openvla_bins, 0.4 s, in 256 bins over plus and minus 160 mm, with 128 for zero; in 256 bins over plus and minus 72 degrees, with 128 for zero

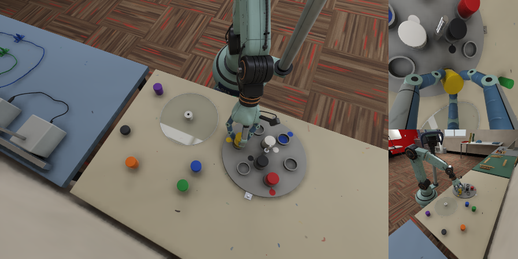R 164 32 680, 0 77 64, -92 25 -29, 34, tips 0 -25 146, 19 12 145, -24 14 147. Base. Camera 703, -6 -42 -91

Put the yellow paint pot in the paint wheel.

128 132 135 130 128 128 34 128 128 128 129 128 128 128 128 128 128 128 128
